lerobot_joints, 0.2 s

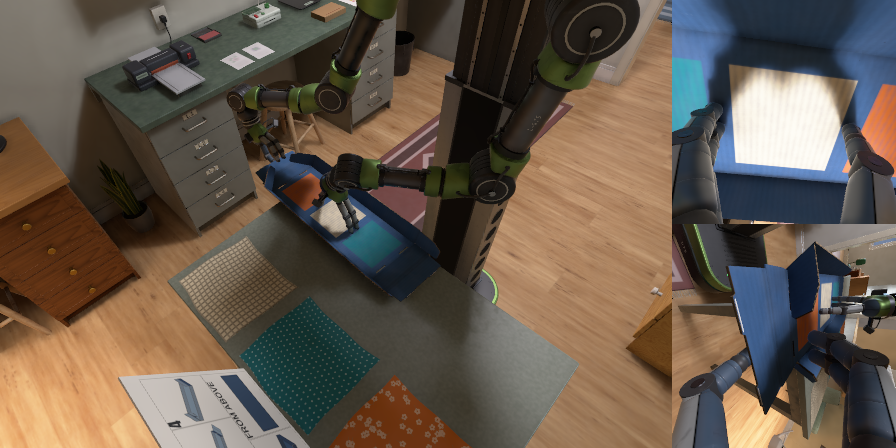R joints 62 17 67 8 -99 -151, 307 -500 38, 1 84 -55, 1 55 84, 53, tips 0 -36 145, 12 34 147, -12 34 147. L joints -55 5 87 25 -59 139, 318 -184 16, 0 1 -100, 2 -100 -1, 126, tips 0 75 145, 12 -74 147, -12 -74 147. Torso joints 718. Base. Camera 823 463 950, -39 -51 -77, -74 67 -7
{"right_j1.pos": 62.0, "right_j2.pos": 17.2, "right_j3.pos": 66.8, "right_j4.pos": 7.9, "right_j5.pos": -98.9, "right_j6.pos": -151.0, "right_grip.pos": 42, "right_thumb_x.pos": 0.0, "right_thumb_y.pos": -35.8, "right_thumb_z.pos": 145.5, "right_index_x.pos": 11.5, "right_index_y.pos": 34.1, "right_index_z.pos": 146.6, "right_middle_x.pos": -11.5, "right_middle_y.pos": 34.1, "right_middle_z.pos": 146.6, "left_j1.pos": -54.5, "left_j2.pos": 4.6, "left_j3.pos": 86.6, "left_j4.pos": 25.0, "left_j5.pos": -59.4, "left_j6.pos": 138.8, "left_grip.pos": 100, "left_thumb_x.pos": 0.0, "left_thumb_y.pos": 75.0, "left_thumb_z.pos": 145.4, "left_index_x.pos": 11.5, "left_index_y.pos": -73.9, "left_index_z.pos": 146.6, "left_middle_x.pos": -11.5, "left_middle_y.pos": -74.0, "left_middle_z.pos": 146.6, "t1.pos": 718.2, "forward.pos": 0.0, "left.pos": 0.0, "turn_left.pos": 0.0}

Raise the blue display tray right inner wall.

{"right_j1.pos": 61.2, "right_j2.pos": 15.1, "right_j3.pos": 74.2, "right_j4.pos": 7.2, "right_j5.pos": -103.0, "right_j6.pos": -149.6, "right_grip.pos": 41, "right_thumb_x.pos": 0.0, "right_thumb_y.pos": -35.0, "right_thumb_z.pos": 145.9, "right_index_x.pos": 11.5, "right_index_y.pos": 33.4, "right_index_z.pos": 146.1, "right_middle_x.pos": -11.5, "right_middle_y.pos": 33.4, "right_middle_z.pos": 146.1, "left_j1.pos": -54.1, "left_j2.pos": 4.3, "left_j3.pos": 84.6, "left_j4.pos": 25.8, "left_j5.pos": -57.4, "left_j6.pos": 137.5, "left_grip.pos": 93, "left_thumb_x.pos": 0.0, "left_thumb_y.pos": 70.6, "left_thumb_z.pos": 147.5, "left_index_x.pos": 11.5, "left_index_y.pos": -69.8, "left_index_z.pos": 147.9, "left_middle_x.pos": -11.5, "left_middle_y.pos": -69.6, "left_middle_z.pos": 148.7, "t1.pos": 717.1, "forward.pos": 0.2, "left.pos": -0.1, "turn_left.pos": 0.0}
